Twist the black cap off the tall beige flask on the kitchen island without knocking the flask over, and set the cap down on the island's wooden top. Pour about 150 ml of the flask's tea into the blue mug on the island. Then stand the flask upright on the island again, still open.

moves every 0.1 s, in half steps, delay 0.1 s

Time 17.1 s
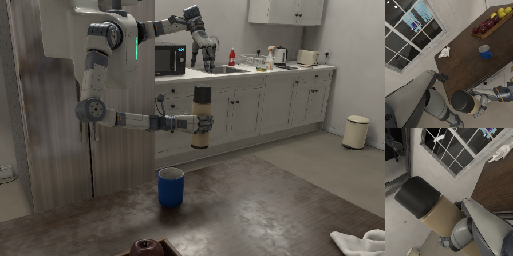C519 R515595574562505578578496438055t515513624i520583625m504582625r487584622l472587608e417577512 L511544570498600501451499587096t515512623i524395624m506394625r490460566l478461560e500504659

R496498517497494500500 L505524509498520499500
R498498509497496500500 L505522509500518500500
L504522508500518500500
R498498499 L502520507500516500500
R498498499e505498494 L501516506500514500500
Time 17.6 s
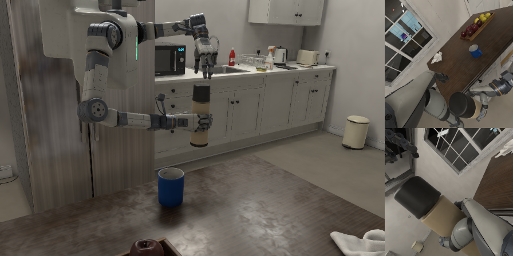C519 R514595579558505581581496442055t515513624i520583625m504582625r487584622l472587608e418578513 L512550572499600500466499594096t515512623i524395624m506394625r490460566l478461560e499510663

Re507498495 L501512506500510500500
L502508504500506500500
L500504503500504500500
hold
hold
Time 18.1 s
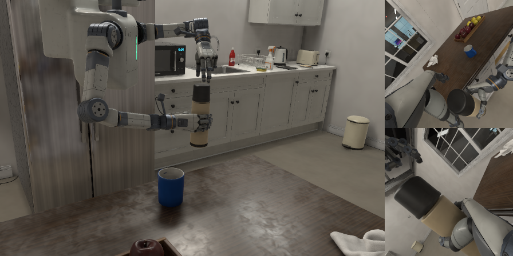C519 R514595579559505581581496442055t515513624i520583625m504582625r487584622l472587608e419577512 L513554573499600500476499597096t515512623i524395624m506394625r490460566l478461560e499513664

hold
L498506499t500495501i500508501m500505500
L500512500
L499520502t500494501i500507500m500505500
L499524502t500495500i500502500m500505500
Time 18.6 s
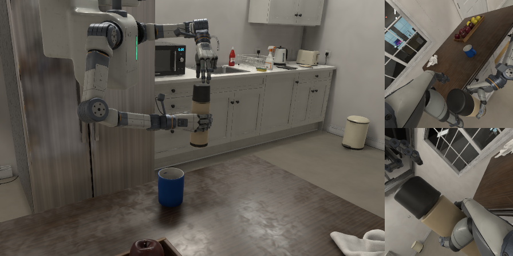C519 R514595579559505581581496442055t515513624i520583625m504582625r487584622l472587608e419577512 L513554573499600500477499597096t515509624i524400625m506397625r490460566l478461560e499514664

L500528503t500498500m500501500
L502526501t500491501i500504501m500504500r500500499l501500499
L502526501t500499500i499500500m500502500r500499500l501500500e500508500
L502526501i500499500r500500501e500506500
L502522501r500500501e500508500
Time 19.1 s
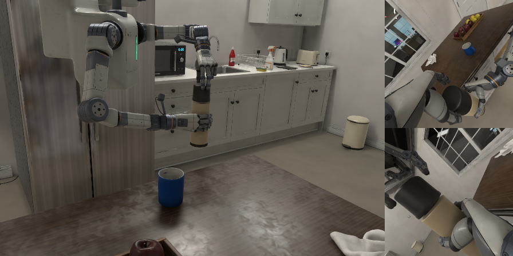C519 R514595579559505581581496442055t515513624i520583625m504582625r487584622l472587608e419577512 L513562573499600501477499597081t515500625i524406626m506403625r490460566l479461559e499517664

L500516500e500506500
L499508502
hold
hold
hold
